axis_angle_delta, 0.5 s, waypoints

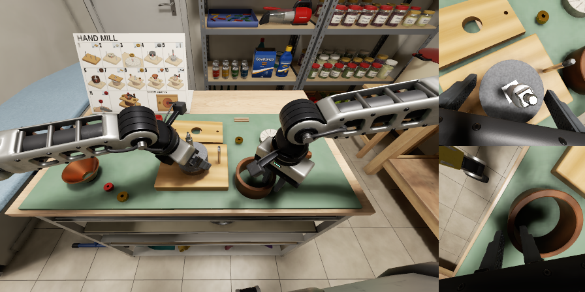R 317 -178 73, 0 0 -100, 79 61 0, 26. L 430 26 80, 33 -36 -87, -74 -68 0, 109. Base. Head -8 49. Camera 117 -11 474, 65 -9 -76, -14 -99 0

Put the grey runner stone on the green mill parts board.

right position: 0.1 0.1 1.4; rotation: 0.89 -0.46 0.02 0.2
left position: 0.0 0.0 1.4; gripper: 7.8
base: 0.0 0.0 0.0
head: 0.1 0.0
